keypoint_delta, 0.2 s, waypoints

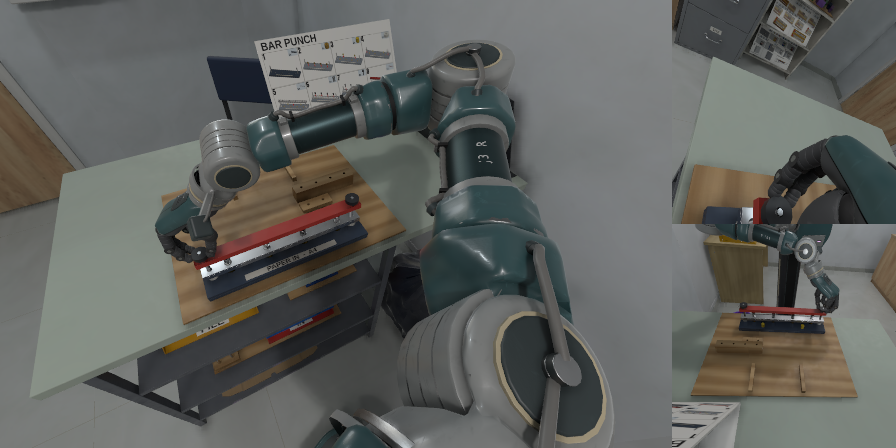R -244 432 304, 0 100 0, -100 0 -1, 20, tips 14 29 124, 25 63 125, 6 65 126, -10 43 56, -22 42 51. Base. Camera 1339, 0 76 65, 100 0 0

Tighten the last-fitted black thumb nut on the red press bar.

R500500501485499494514499505t510530488i496488496m499482492r500500500l501500500 B501500500
